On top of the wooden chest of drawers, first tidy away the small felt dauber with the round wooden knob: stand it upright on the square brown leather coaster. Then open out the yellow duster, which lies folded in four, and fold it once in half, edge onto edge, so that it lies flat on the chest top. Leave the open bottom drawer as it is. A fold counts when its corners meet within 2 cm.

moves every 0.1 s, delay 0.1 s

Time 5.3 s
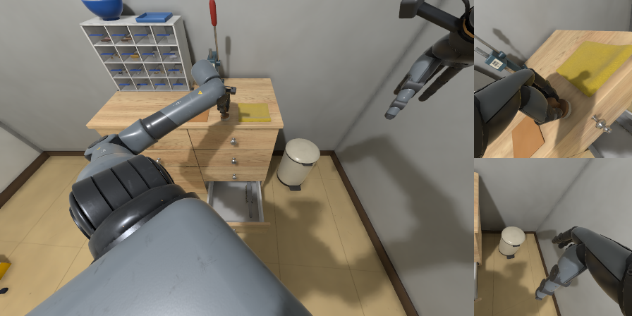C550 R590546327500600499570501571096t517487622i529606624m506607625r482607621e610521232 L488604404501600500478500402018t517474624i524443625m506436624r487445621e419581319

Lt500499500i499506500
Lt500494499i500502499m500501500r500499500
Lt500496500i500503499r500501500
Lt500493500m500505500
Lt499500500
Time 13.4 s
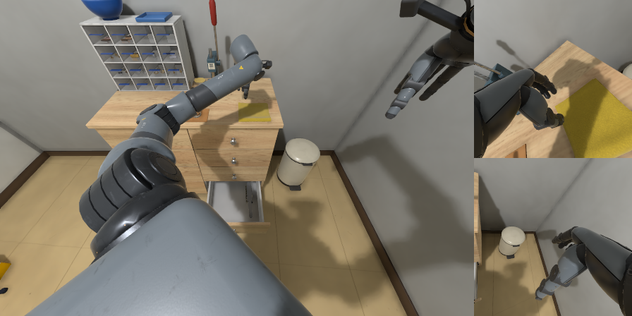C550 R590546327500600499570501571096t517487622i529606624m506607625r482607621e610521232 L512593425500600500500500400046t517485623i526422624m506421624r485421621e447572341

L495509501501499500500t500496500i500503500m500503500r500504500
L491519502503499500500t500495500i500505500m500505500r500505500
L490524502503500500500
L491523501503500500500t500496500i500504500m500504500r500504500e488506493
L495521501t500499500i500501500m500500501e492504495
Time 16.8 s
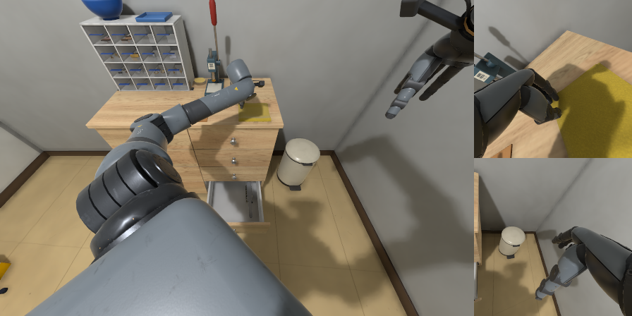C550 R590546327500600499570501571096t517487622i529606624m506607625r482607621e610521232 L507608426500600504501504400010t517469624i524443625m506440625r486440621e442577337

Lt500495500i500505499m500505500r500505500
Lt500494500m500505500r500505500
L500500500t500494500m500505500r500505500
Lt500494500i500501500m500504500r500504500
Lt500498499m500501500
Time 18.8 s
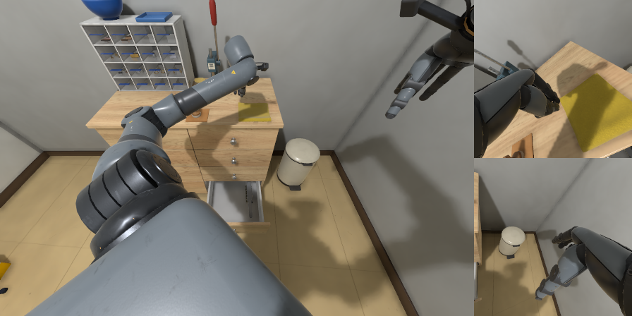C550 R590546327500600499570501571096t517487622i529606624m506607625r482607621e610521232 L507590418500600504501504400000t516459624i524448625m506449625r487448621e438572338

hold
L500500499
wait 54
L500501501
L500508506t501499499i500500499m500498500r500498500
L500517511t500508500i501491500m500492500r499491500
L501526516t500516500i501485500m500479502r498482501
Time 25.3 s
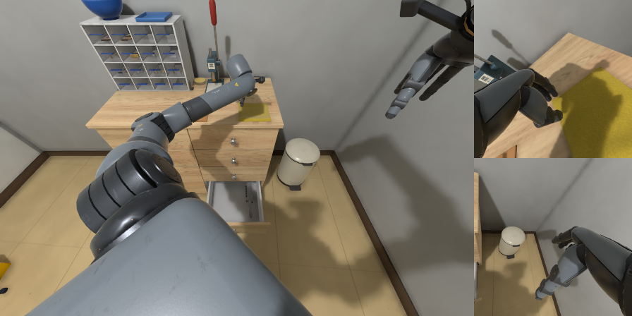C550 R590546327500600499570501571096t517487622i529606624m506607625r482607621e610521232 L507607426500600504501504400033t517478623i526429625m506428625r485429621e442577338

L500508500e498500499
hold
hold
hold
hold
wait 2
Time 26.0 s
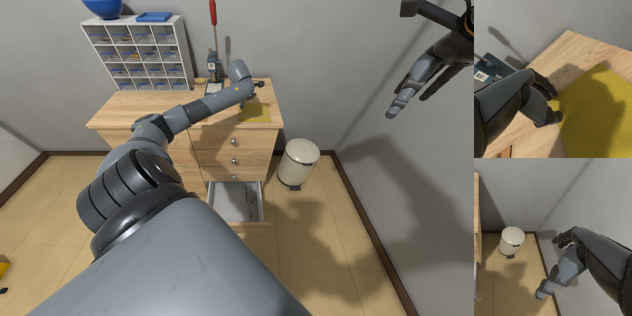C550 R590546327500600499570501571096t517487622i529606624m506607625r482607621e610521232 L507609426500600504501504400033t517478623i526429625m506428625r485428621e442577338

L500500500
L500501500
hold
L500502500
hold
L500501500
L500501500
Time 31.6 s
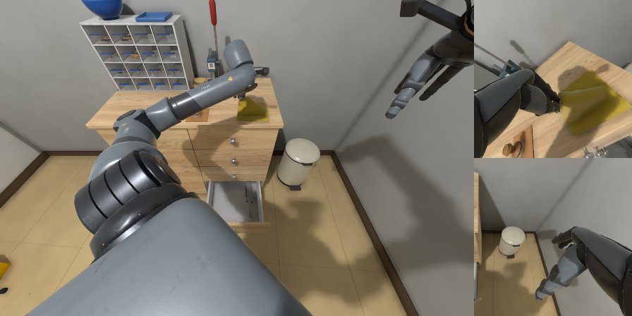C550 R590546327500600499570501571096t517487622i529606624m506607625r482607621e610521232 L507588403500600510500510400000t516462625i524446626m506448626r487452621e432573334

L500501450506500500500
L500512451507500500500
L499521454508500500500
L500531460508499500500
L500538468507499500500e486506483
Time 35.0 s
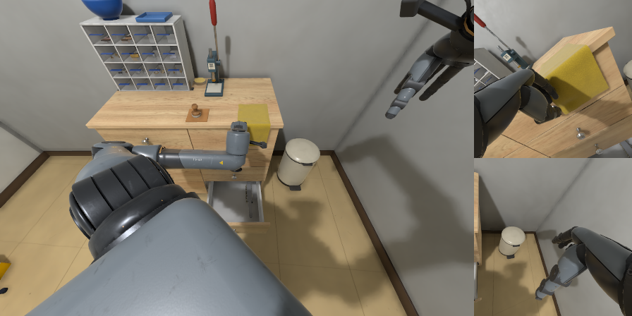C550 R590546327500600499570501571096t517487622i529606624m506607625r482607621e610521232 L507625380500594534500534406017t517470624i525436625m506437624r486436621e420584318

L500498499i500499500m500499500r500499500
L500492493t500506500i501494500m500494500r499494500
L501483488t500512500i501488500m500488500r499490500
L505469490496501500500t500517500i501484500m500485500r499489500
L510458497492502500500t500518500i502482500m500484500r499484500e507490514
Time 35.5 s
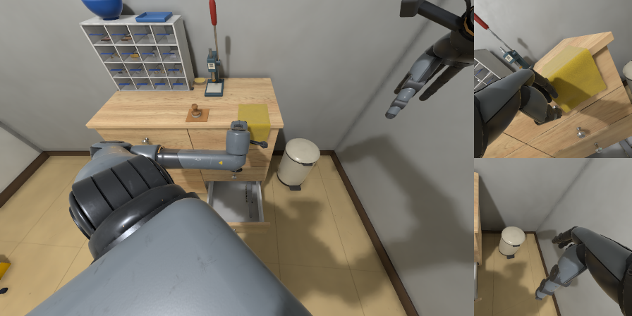C550 R590546327500600499570501571096t517487622i529606624m506607625r482607621e610521232 L508617377500595532500532405037t517480624i526426625m506426624r485427621e419583319

L516455511489503501500t500518500i502483500m500482500r499485501
L519460524487504501500m500487500r499485500
L520474538487504500500
L518489548489503500500
L515499551491503500500
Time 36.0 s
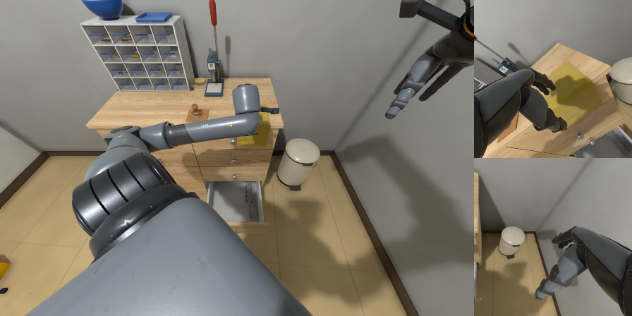C550 R590546327500600499570501571096t517487622i529606624m506607625r482607621e610521232 L517601389501599512495512401072t517498624i528409625m506409624r484409621e433579332

L513503549492502500500
L510503538494502500500
L506502525497501500500
L502502512
L500502504500500500500
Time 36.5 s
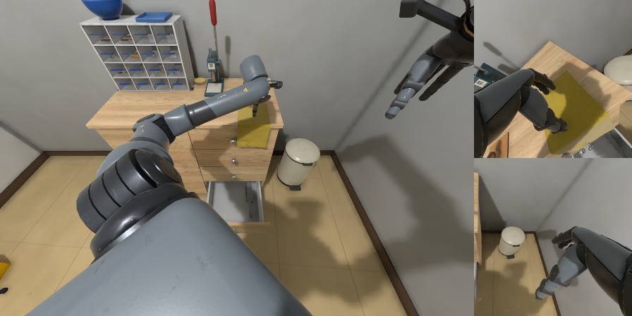C550 R590546327500600499570501571096t517487622i529606624m506607625r482607621e610521232 L522602408500600500492500400073t517498624i528409625m506409624r483409621e444578338

hold
hold
L500500500501500500500
hold
hold
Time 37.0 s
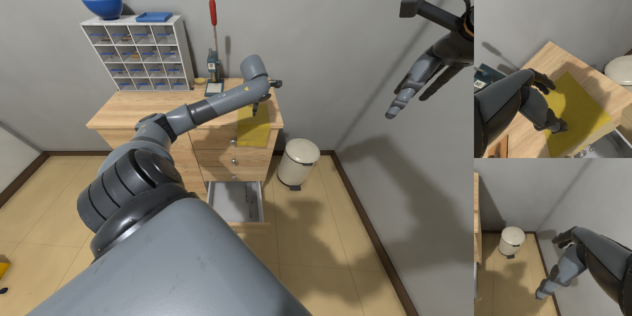C550 R590546327500600499570501571096t517487622i529606624m506607625r482607621e610521232 L522602409500600500492500400073t517498624i528409625m506409624r483409621e444578338

L500509500
L500518500e497503498
L500521499
L500517500
L500510500
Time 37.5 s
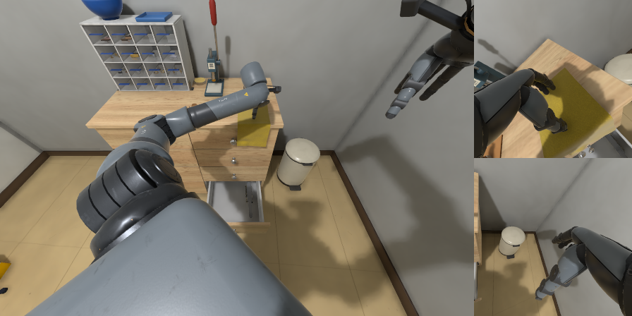C550 R590546327500600499570501571096t517487622i529606624m506607625r482607621e610521232 L522610409500600500492500400073t517498624i528409625m506409624r483409621e443579337

hold
hold
L500500499
L500501500
L500502500
L500503500
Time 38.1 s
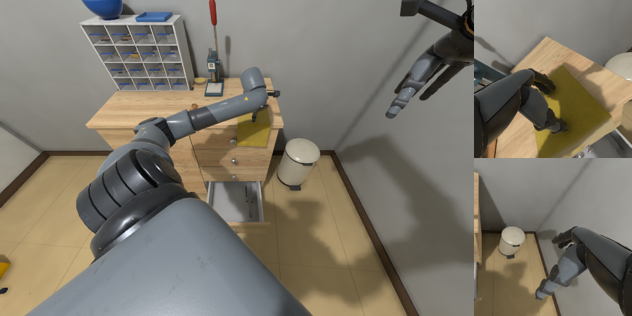C550 R590546327500600499570501571096t517487622i529606624m506607625r482607621e610521232 L522611409500600501492501400073t517498624i528409625m506409624r483409621e443580337

L500504500
hold
L500504501
L500504510m500500501
L500504521t500499500
L500505530m500498501
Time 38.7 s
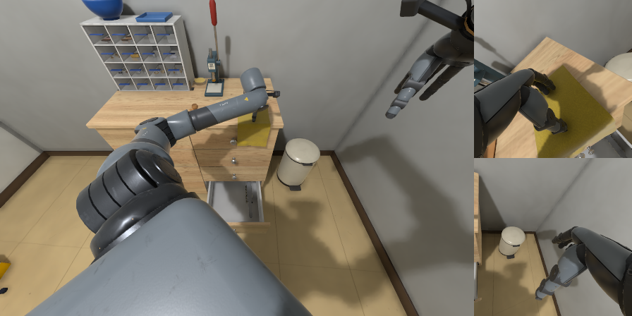C550 R590546327500600499570501571096t517487622i529606624m506607625r482607621e610521232 L522611414500600501492501400073t517499624i528409625m506411624r483409621e445580338

L501505536
L501505539m500496501
L500505539t499498500m500495501
L500505539m500494501
L500505538m500494501
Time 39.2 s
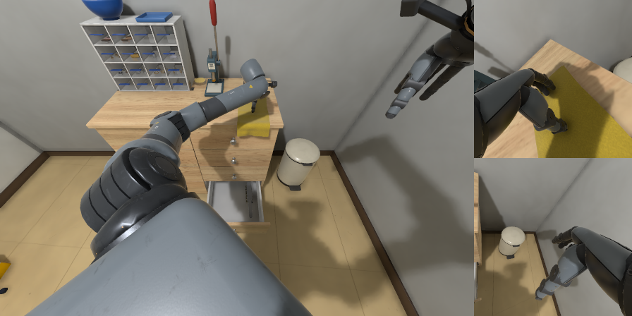C550 R590546327500600499570500571096t517487622i529606624m506607625r482607621e610521232 L522610432500600501492501400071t517498624i528409625m506411624r483409621e458576343

L500505531t501500500m500493501
L500505523t501501500
L500505513
Lt500501500
hold
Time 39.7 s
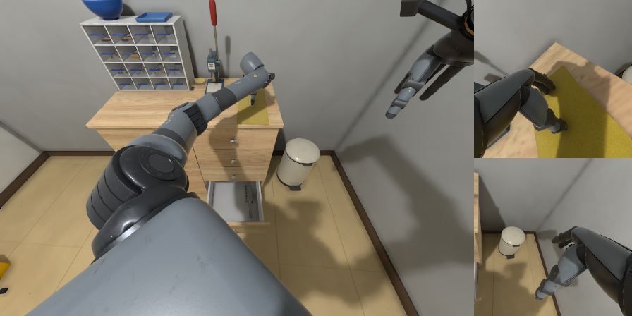C550 R590546327500600499570501571096t517487622i529606624m506607625r482607621e610521232 L522610444500600501492501400072t517497624i528409625m506408625r483409621e467573346

hold
L500493500t500494500i499506500m500504500r501506500
L500484496t500489500i499512500m500511500r501511500
L503475485499499500500t500488500i499512500m500511499r501512500
L506470472t500489500i499512500m500512500r501512500
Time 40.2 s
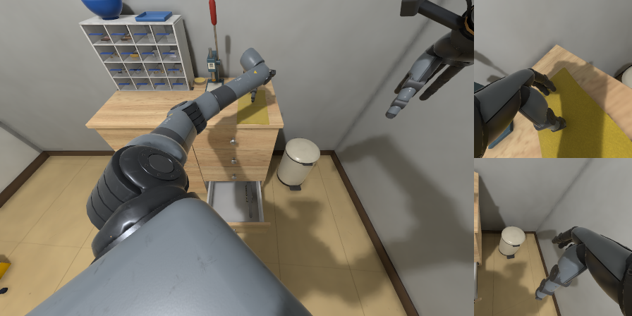C550 R590546327500600499570501571096t517487622i529606624m506607625r482607621e610521232 L523603439500600500493500400052t517487624i527420625m506417625r484420621e465572345

L510469462499498500500t500490500i499511500m500512500r501511500
L512473456499497501500t500491500i500505500m500511500r500505500
L513475454498497501500t500498500i500504500m500505500r500504500
L513475454498497500500t500498500i500502500m500503500r500502500
L512476456498497500500e497498500
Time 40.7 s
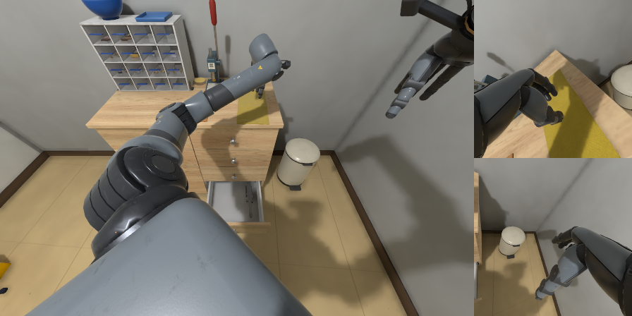C550 R590546327500600499570501571096t517487622i529606624m506607625r482607621e610521232 L529590418500600499497499400035t517480624i526428625m506428625r485428621e458573344

L511477460t500494499i500504499m500503499e500497501
L509482469499498501500t500499500i500501500m500501500e503498501
L507489478t500499500i500499500
L504495489498499500500
L501498497i500499500
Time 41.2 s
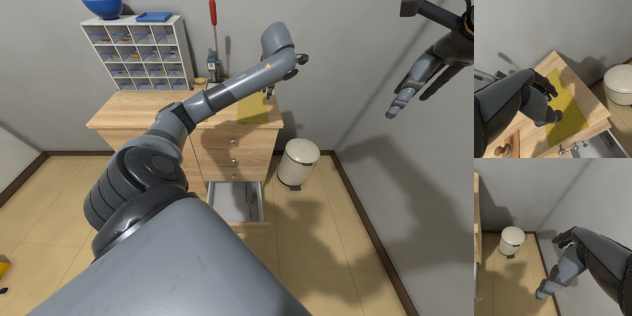C550 R590546327500600499570501571096t517487622i529606624m506607625r482607621e610521232 L533582404500600498501498400031t517477624i526430625m506430625r485429621e459573345

L500499500
hold
hold
R500504500e500505500 L500505500e499504500
R500512500e500513500 L500512500e499512500
R500520500e500519500 L500520500e499520500
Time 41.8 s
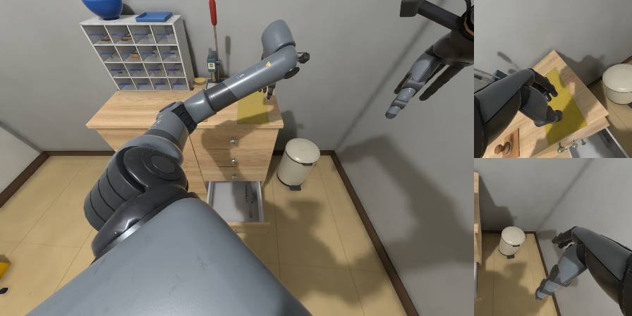C550 R590546327500600499570501571096t517487622i529606624m506607625r482607621e610522232 L534582404500600497501497400031t517477624i526429625m506430625r485429621e459573345

R500525500e501523499 L500525500e499523499
R500525500e501523500 L500525500e499523499
R500522500e500521500 L500522500e499521500
R500521500e500521500 L500521499e500521500
R500520500e500520500 L500520500e500521500
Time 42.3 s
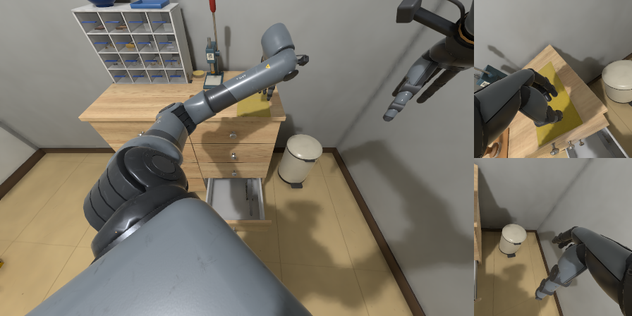C550 R590547327500600499570501571096t517487622i529606624m506607625r482607621e610522232 L534583404500600497501497400031t517477624i526429625m506430625r485429621e459574344

R500516500e499519500 L500516500e501519501
R500508499e499513500 L500508500e501513501
R499502499
hold
hold
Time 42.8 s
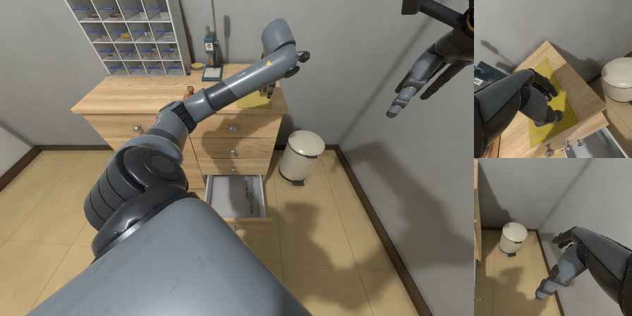C550 R589546327500600499570501571096t517487622i529606624m506607625r482607621e610521232 L534581404500600497501497400031t517477624i526429625m506430625r485429621e459572345

hold
L500501500
R499501500
R497503502501501503500
R492506504503501506500
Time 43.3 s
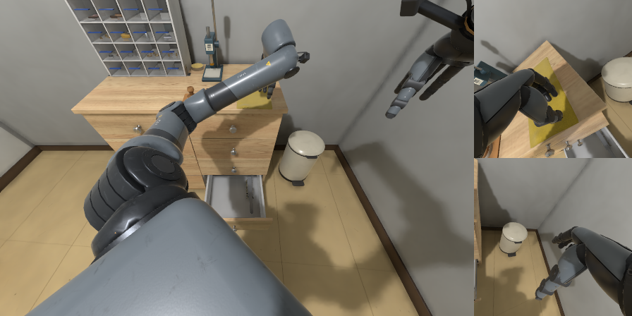C550 R589546327499600499570501571096t517487622i529606624m506607625r482607621e610521232 L534582403500600497501497400031t517477624i526429625m506430625r485429621e459572345

R487510507504502510500e502505500
R481512509506503514500e502507501
R475514510507505519500e503511501
R470516511507507523500e503514502
R467516512507509528500e504517502
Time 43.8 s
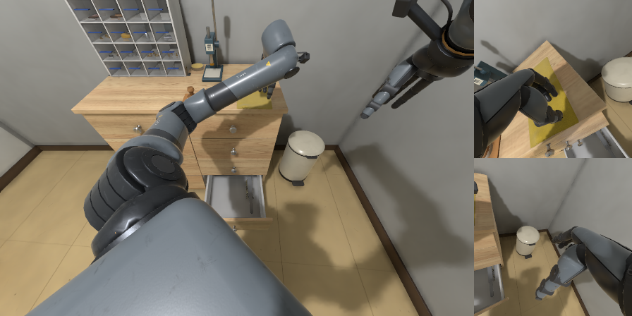C550 R578552332474596510573513567096t517487622i529606623m506607625r482607621e611526233 L534582403500600497501497400031t517477624i526429625m506430625r485429621e459572345

R462515511506511533500e504518502
R459512511505514537500e504520501
R458508510502516541500e504524501
R460504510499519546500e504525500
R463499510496521550500e503526500
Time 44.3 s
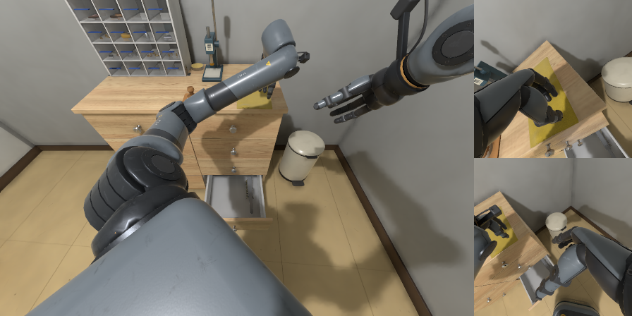C550 R555557339425559530565557550096t517487622i529606623m506607625r482607621e613537234 L534582403500600497501497400031t517477624i526429625m506430625r485429621e459572345

R467495509492523552500e503529499
R474493510488525555500e502529498
R482492510484525558500e501528498
R491493511480525560500e500530497
R499495511476524561500e499533495
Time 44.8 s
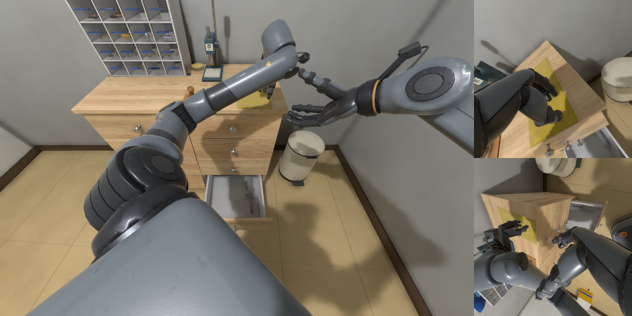C550 R540551346425486564494599514096t517487622i529606623m506607625r482607621e614552233 L534581403500600497501497400031t517477624i526429625m506430625r485429621e459572345

R506500511473523561500e498532494
R511506512471522561500
R515512511470521561500
R519518510469519560500
R519524508470518558500
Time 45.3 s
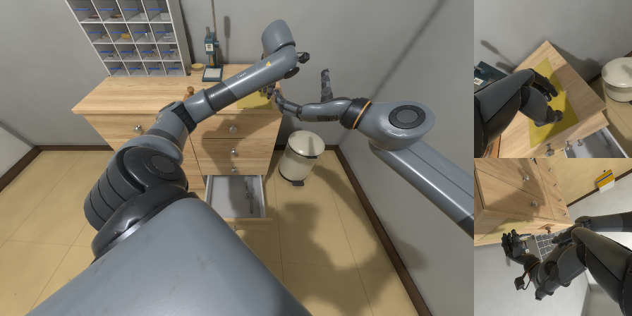C550 R548554353488482598407536495096t517487622i529606623m506607625r482607621e612568230 L534582403500600497501497400031t517477624i526429625m506430625r485429621e459572345

R519529506471517556500
R517532504473516554500
R515534502475515550500
R512534500477514546500e492522492
R510533499479513542500e494517493
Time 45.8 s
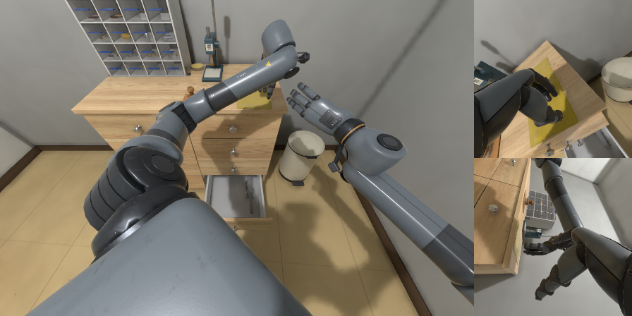C550 R557573356509538592422445530096t517487622i529606623m506607625r482607621e608581226 L534582403500600497501497400031t517477624i526429625m506430625r485429621e459572345

R508532498481512537500
R506529497484511532500
R503525496486510527500
R502520496489508521500e496507496
R502515497492506515500e499503497
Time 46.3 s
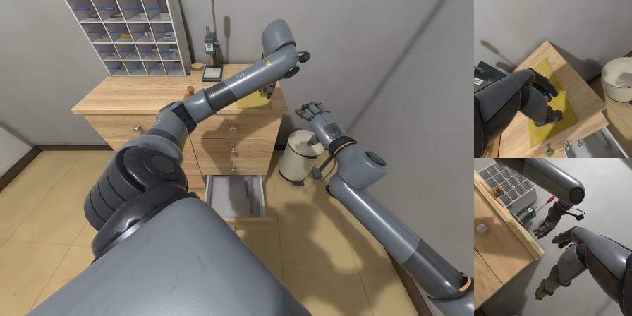C550 R560589354492567574474427563096t517487622i529606623m506607625r482607621e605588222 L534582403500600497501497400031t517477624i526429625m506430625r485429621e459572345

R502511498495504510500
R500506499497502505500
hold
hold
R500499499500500500500 L499502499501503500500
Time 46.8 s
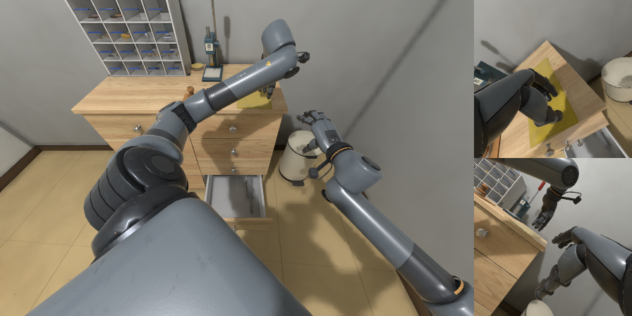C550 R561593353487571569487429570096t517487622i529606623m506607625r482607621e605589222 L534582403500600497501497400031t517477624i526429625m506430625r485429621e459572345

L499505498501507500500
L498508498500512500500
L498509498500514500500
L499509498501513500500
R500500500 L499508498501511499500
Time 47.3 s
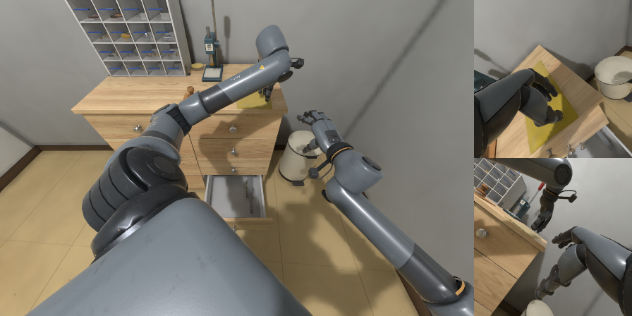C550 R561593353487571569487429570096t517487622i529606623m506607625r482607621e605589222 L533585403499600498483498402031t517477624i526429625m506430625r485429621e453574343

L499510498500507499500
L499512499
L500508500
hold
L500501500
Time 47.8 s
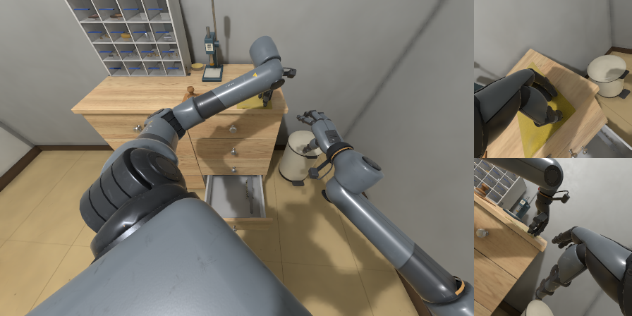C550 R561593353487571569487429570096t517487622i529606623m506607625r482607621e605589222 L533590402500600499474499403031t517477624i526429625m506430625r485429621e450576341

hold
hold
L500501500
L500503500
L500504500
L500504500m500499500
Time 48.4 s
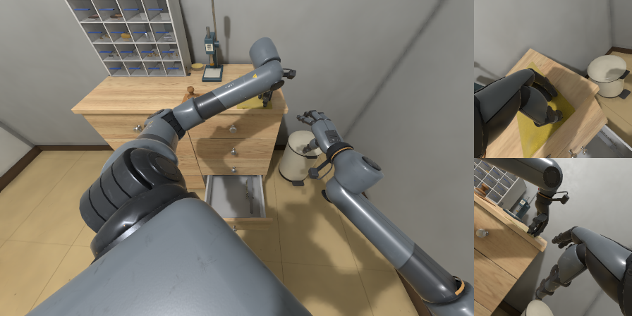C550 R561593353487571570487429570096t517487622i529606623m506607625r482607621e605589222 L533590402500600499474499403031t517477624i526430624m506430624r485429621e450576342

L500505500
hold
hold
hold
Li500499501
hold
hold
Lm500499500
L500505500499500501500
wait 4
Lt500495500i500505500m500504500r500504500
Li499506500m500505500r500505500
Lt500495500i499506500r500505500
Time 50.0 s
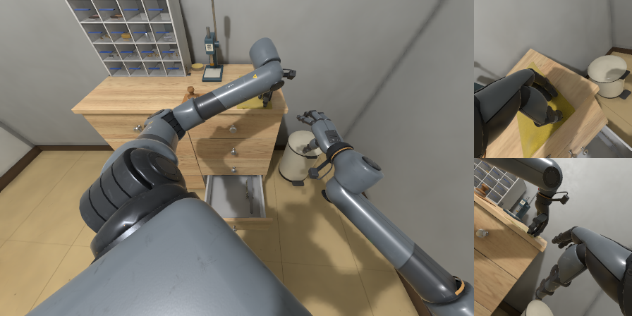C550 R561593353487571570487429570096t517487622i529606623m506607625r482607621e605589222 L533590402500600499474499403026t517474624i525432625m506432624r486432621e450576342

Lt500495500i499507499m500505500r500505500
Li499507499m500505500r500505500
Lt500496500i499507500m500505500r500505500
Lt500495500m500505500r500505500
Lt500495500i499505500m500505500r500505500
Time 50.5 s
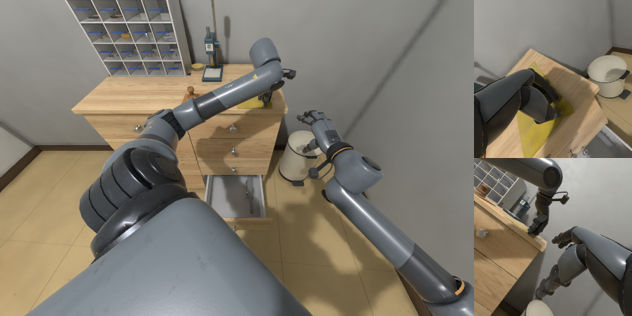C550 R561593353487571570487429570096t517487622i529606623m506607625r482607621e605589222 L533590402500600499475499403014t517470624i525439625m506439624r486439621e450576342

Lt500494500i499507499m500505500r500505500
Lt500494500i499508499m500505500r500505500
Lt500494499m500505500r500505500
Lt500493499i499506499m500505500r500505500
Lt500493499i499506499m500505500r500505500
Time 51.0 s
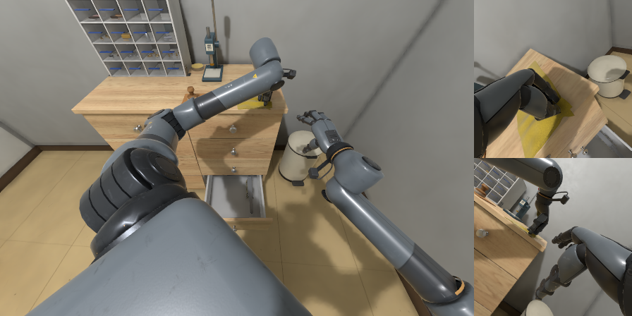C550 R561593353487571570487429570096t517487622i529606623m506607625r482607621e605589222 L533590402500600499475499403001t516464624i524447625m506446625r487447621e451576342

Lm500505500r500506500
Lt500499500i500505499m500506500
Lt501493498i500504499m500502499
Lt501488497i499506498m500503498
Lt501485495i499507497m500504497
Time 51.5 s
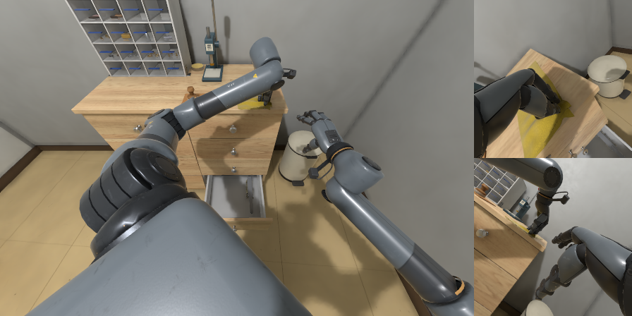C550 R561593353487571570487429570096t517487622i529606623m506607625r482607621e605589222 L533590402500600499474499403000t517464625i524449625m506448625r487452621e451576342

Lm500504498
Lt501486496
L500505500
hold
hold
L496495501
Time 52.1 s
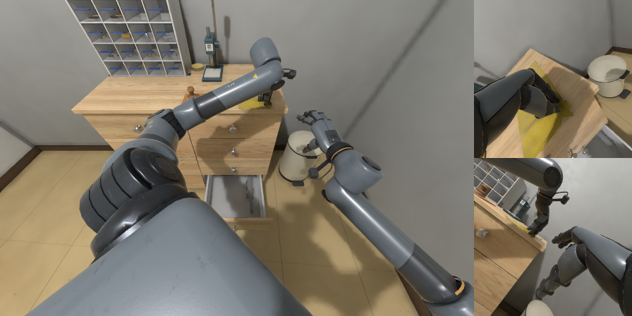C550 R561593353487571570487429570096t517487622i529606623m506607625r482607621e605589222 L533590402500600499474499403000t516463624i524448625m506448625r487452621e451576342

L492488502
L491484502
L492484501
L496489501
hold
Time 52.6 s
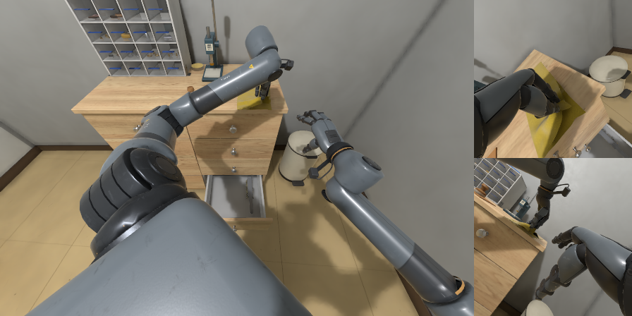C550 R561593353487571569487429570096t517487622i529606623m506607625r482607621e605589222 L529583403500600499474499403000t516462624i524448625m506449625r487452621e449573342

L500500500
hold
R499500501t500502501i500498501m500497500r500497500
R494500506501499500500t500508502i499492501m500492500r501492500 L498497500
R488500514503498501500t500511501i499489501m500488500r501488500 L496494501
R480499522504496501500t500510501i499489500m500488500r501488500 L494492502
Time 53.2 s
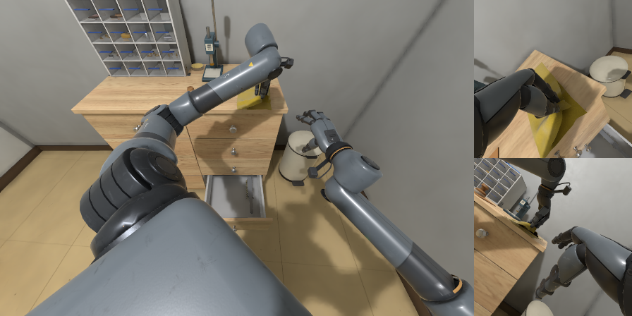C550 R558593356486569571487428568088t517494624i528598625m506600625r483599621e602591225 L528582403499600499474498403000t516462624i524448625m506449625r487452621e449573342

R474499528505494501500t500512500i499489500m500488500r501488500 L492489503
R471499532506494501500t500512500i499488500m500488500r501488500 L491487504
R470500534507494502500t500512500i499487500m500488500r501488500 L491487504
R470500533507494502500t500512500i499488500m500488500r501488500 L490488504
R472500531506494502500t500511500i500495500m500490500r500495500 L489489505
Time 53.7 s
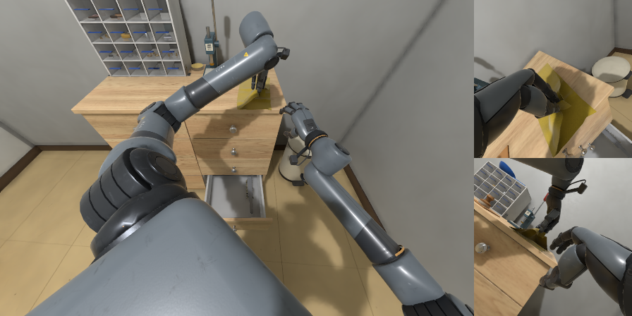C550 R544593372477562575482421559057t517509624i527582625m506583625r484583621e585596240 L524576405500600498474498403000t516462624i524448625m506449625r487452621e447570342

R480500527504496501500t500503500i500495500m500495500r500495500 L489490506
R487502524503498500500t500502500m500497500r500497500 L489490506
R492503522t500498500i500499500m500499500 L489491505
R495503521t500508499i500496499m500497499r500498500 L490492505
R496503518t500502500i500499500m500499500 L493494504
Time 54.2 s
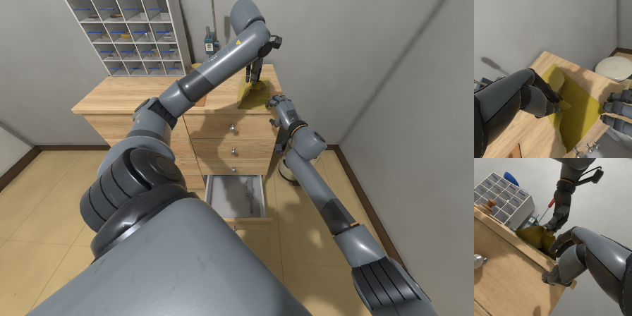C550 R535593387472557577480418553042t517516624i526576625m506575624r485576621e571594252 L518571408500600498474498403000t516462624i524448625m506449625r487452621e445568342

R497503515t500506500i500497500m500498500 L495496503
R498501508t500499500i500501500m500501500
R500500502m500501500
Ri500501500m500501500
hold
